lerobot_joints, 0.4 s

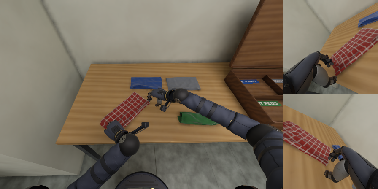R joints 45 38 -66 96 49 -38 8, 562 -74 88, 14 14 -98, 68 70 20, 36, tips 15 21 124, 24 73 125, 6 73 125, -10 40 66, -21 39 59. L joints -1 11 -49 124 -45 -109 73, 370 127 88, 15 14 -98, -73 -65 -20, 36, tips 15 -21 124, 23 -72 126, 6 -72 125, -10 -40 66, -21 -39 60. Torso joints 774. Base. Head 0 50. Camera 127 -1 681, 64 0 -77, 0 -100 0
{"right_j1.pos": 44.7, "right_j2.pos": 38.2, "right_j3.pos": -66.0, "right_j4.pos": 95.6, "right_j5.pos": 49.1, "right_j6.pos": -38.2, "right_j7.pos": 8.3, "right_grip.pos": 38, "right_thumb_x.pos": 14.6, "right_thumb_y.pos": 21.4, "right_thumb_z.pos": 124.1, "right_index_x.pos": 23.8, "right_index_y.pos": 72.7, "right_index_z.pos": 125.3, "right_middle_x.pos": 6.4, "right_middle_y.pos": 73.0, "right_middle_z.pos": 125.4, "right_ring_x.pos": -10.1, "right_ring_y.pos": 40.4, "right_ring_z.pos": 65.6, "right_little_x.pos": -21.2, "right_little_y.pos": 39.0, "right_little_z.pos": 59.5, "left_j1.pos": -1.2, "left_j2.pos": 11.0, "left_j3.pos": -49.2, "left_j4.pos": 123.8, "left_j5.pos": -45.4, "left_j6.pos": -109.1, "left_j7.pos": 73.4, "left_grip.pos": 37, "left_thumb_x.pos": 15.3, "left_thumb_y.pos": -21.4, "left_thumb_z.pos": 124.4, "left_index_x.pos": 23.3, "left_index_y.pos": -72.4, "left_index_z.pos": 125.6, "left_middle_x.pos": 6.3, "left_middle_y.pos": -72.4, "left_middle_z.pos": 125.1, "left_ring_x.pos": -10.1, "left_ring_y.pos": -40.0, "left_ring_z.pos": 66.4, "left_little_x.pos": -21.2, "left_little_y.pos": -38.7, "left_little_z.pos": 59.9, "t1.pos": 774.0, "forward.pos": 0.0, "left.pos": 0.0, "turn_left.pos": 0.0, "pan.pos": 0.0, "tilt.pos": 50.0}

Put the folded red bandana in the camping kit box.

{"right_j1.pos": 38.8, "right_j2.pos": 36.8, "right_j3.pos": -60.5, "right_j4.pos": 102.8, "right_j5.pos": 32.0, "right_j6.pos": -48.5, "right_j7.pos": 27.7, "right_grip.pos": 91, "right_thumb_x.pos": 14.7, "right_thumb_y.pos": -4.6, "right_thumb_z.pos": 124.3, "right_index_x.pos": 23.9, "right_index_y.pos": 98.1, "right_index_z.pos": 125.5, "right_middle_x.pos": 6.4, "right_middle_y.pos": 98.1, "right_middle_z.pos": 125.6, "right_ring_x.pos": -10.2, "right_ring_y.pos": 40.5, "right_ring_z.pos": 65.8, "right_little_x.pos": -21.5, "right_little_y.pos": 39.1, "right_little_z.pos": 59.9, "left_j1.pos": 0.1, "left_j2.pos": 16.9, "left_j3.pos": -40.4, "left_j4.pos": 126.9, "left_j5.pos": -30.9, "left_j6.pos": -97.1, "left_j7.pos": 62.6, "left_grip.pos": 92, "left_thumb_x.pos": 15.3, "left_thumb_y.pos": 3.6, "left_thumb_z.pos": 124.4, "left_index_x.pos": 23.4, "left_index_y.pos": -98.6, "left_index_z.pos": 125.8, "left_middle_x.pos": 6.3, "left_middle_y.pos": -98.8, "left_middle_z.pos": 125.3, "left_ring_x.pos": -10.2, "left_ring_y.pos": -40.1, "left_ring_z.pos": 66.3, "left_little_x.pos": -20.9, "left_little_y.pos": -38.6, "left_little_z.pos": 60.0, "t1.pos": 774.2, "forward.pos": 0.2, "left.pos": 0.0, "turn_left.pos": 0.0, "pan.pos": 0.0, "tilt.pos": 50.1}
